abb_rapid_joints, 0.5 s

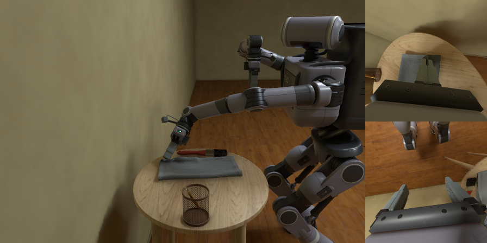R joints 111 16 -77 106 -64 102 -85, 311 -33 968, 0 0 -100, 0 100 0, 94. L joints 90 13 -122 42 -116 67 40, 691 335 757, 44 60 -67, 9 -77 -63, 4. Torso joints 220. Camera 493 1407 1312, 11 -93 -35, -99 -11 -3
T_ROB_R: MoveAbsJ [111.3,15.9,-76.7,106.3,-64.4,101.5,-84.5], vmax, fine, tool0;
T_ROB_R: g_MoveTo 94.0;
T_ROB_L: MoveAbsJ [90.4,13.4,-122.3,41.9,-116.1,67.4,39.6], vmax, fine, tool0;
T_ROB_L: g_MoveTo 4.0;
Set_torso [220.1];

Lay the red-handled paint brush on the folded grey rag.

T_ROB_L: MoveAbsJ [91.2,13.8,-122.4,43.7,-116.2,68.2,40.1], vmax, fine, tool0;
T_ROB_L: g_MoveTo 30.0;
